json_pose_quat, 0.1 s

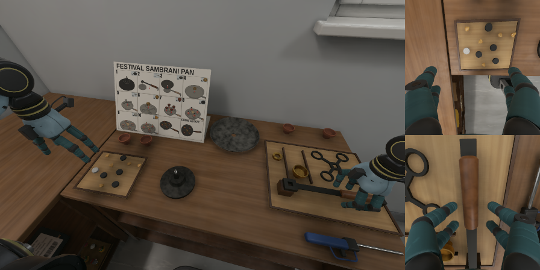R 434 -372 51, 0 0 -100, -100 0 0, 48, tips 19 -32 131, 19 32 131, -19 32 131, -19 -33 131. L 343 454 166, 0 0 -100, 0 -100 0, 112, tips 19 66 131, 19 -66 131, -19 -66 131, -19 66 131. Base. Head 12 45. Camera 132 17 525, 69 15 -71, 21 -98 0
{"right": {"position": [0.434, -0.372, 0.051], "rotation": [0.000, -0.706, 0.708, 0.002], "gripper": 0.048, "thumb": [0.019, -0.032, 0.131], "index": [0.019, 0.032, 0.131], "middle": [-0.019, 0.032, 0.131], "ring": [-0.019, -0.033, 0.131]}, "left": {"position": [0.343, 0.454, 0.166], "rotation": [0.001, 1.000, 0.000, -0.001], "gripper": 0.112, "thumb": [0.019, 0.066, 0.131], "index": [0.019, -0.066, 0.131], "middle": [-0.019, -0.066, 0.131], "ring": [-0.019, 0.066, 0.131]}, "base": [0.000, 0.000, 0.000], "head": [0.210, 0.784]}

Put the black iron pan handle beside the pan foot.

{"right": {"rotation": [0.000, -0.706, 0.708, 0.001], "gripper": 0.049, "index": [0.019, 0.033, 0.131], "middle": [-0.019, 0.033, 0.131]}, "left": {"rotation": [0.001, 1.000, 0.000, 0.000]}}
